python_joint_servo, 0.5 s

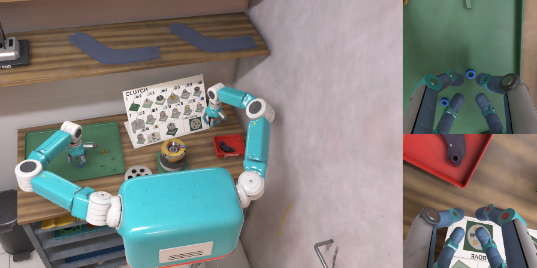R joints 106 47 -118 69 125 -66 -41, 576 -269 128, 0 1 -100, 34 94 1, 24, tips 0 -19 123, 19 0 123, 0 19 123, -19 0 123. L joints 63 70 -66 91 -93 81 -108, 488 389 57, 0 0 -100, -79 -61 0, 26, tips 0 20 123, 19 0 123, 0 -20 123, -20 0 123. Torso joints 413. Base. Camera -672 176 1555, 63 -20 -75, -21 -97 9
right.servo_j([1.843, 0.818, -2.058, 1.204, 2.186, -1.150, -0.714])
right.gripper.move(0.024)
right.move_thumb(0.000, -0.019, 0.123)
right.move_index(0.019, 0.000, 0.123)
right.move_middle(0.000, 0.019, 0.123)
right.move_ring(-0.019, 0.000, 0.123)
left.servo_j([1.099, 1.219, -1.156, 1.597, -1.621, 1.407, -1.882])
left.gripper.move(0.026)
left.move_thumb(0.000, 0.020, 0.123)
left.move_index(0.019, 0.000, 0.123)
left.move_middle(0.000, -0.020, 0.123)
left.move_ring(-0.020, 0.000, 0.123)
torso.move(0.413)
base.move(0.000, 0.000, 0.000)

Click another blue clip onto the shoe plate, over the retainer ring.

right.gripper.move(0.025)
right.move_thumb(0.000, -0.018, 0.123)
right.move_index(0.018, 0.000, 0.123)
left.servo_j([1.045, 1.185, -1.179, 1.567, -1.665, 1.342, -1.889])
left.gripper.move(0.025)
left.move_thumb(0.000, 0.019, 0.123)
left.move_index(0.020, 0.000, 0.123)
left.move_middle(0.000, -0.019, 0.123)
left.move_ring(-0.019, 0.000, 0.123)
